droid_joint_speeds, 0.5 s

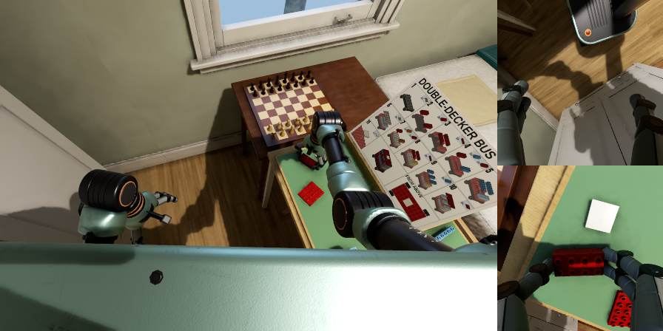R joints 28 -1 52 -1 -80 129, 551 -225 33, 0 0 -100, -61 -79 0, 58, tips 0 -40 145, 12 36 147, -12 35 147. L joints -26 12 141 11 -114 -11, 258 257 196, 0 0 -100, -93 36 0, 126, tips 0 75 145, 12 -74 147, -12 -74 147. Torso joints 835. Base. Camera 116 2 816, 46 1 -89, 2 -100 0

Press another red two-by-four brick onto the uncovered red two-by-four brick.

[-0.06, 0.00, 0.22, 0.00, -0.16, 0.00, 0.67, 0.000, 0.008, -0.005, 0.000, -0.012, -0.004, 0.000, -0.010, -0.002, 0.00, 0.00, 0.00, 0.00, 0.00, 0.00, 0.00, 0.000, 0.000, 0.000, 0.000, 0.000, 0.000, 0.000, 0.000, 0.000, 0.000, 0.000, 0.000, 0.000]
